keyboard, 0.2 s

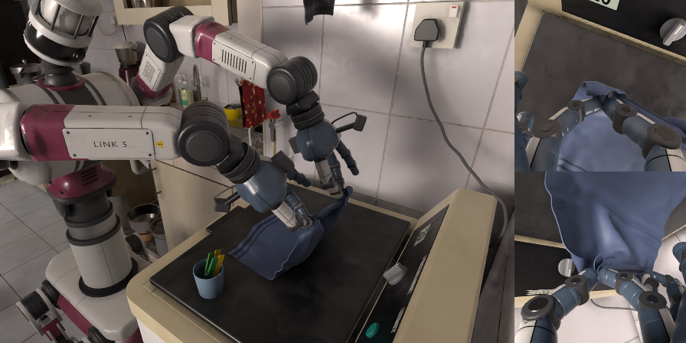R 70 330 468, 64 75 19, -8 -17 98, 0, tips 0 -10 145, 23 77 145, 0 5 147, -23 78 145. L 153 334 564, 40 90 -14, -36 1 -93, 0, tips 0 11 145, 23 -77 145, 0 -5 146, -23 -78 145. Camera 459, -1 46 89, 100 3 0

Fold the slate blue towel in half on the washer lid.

R> d20 f22 s15 k2 e2 l3 thumb 0 1 -2 middle 0 -2 -3 L> d20 f21 s16 k1 l2
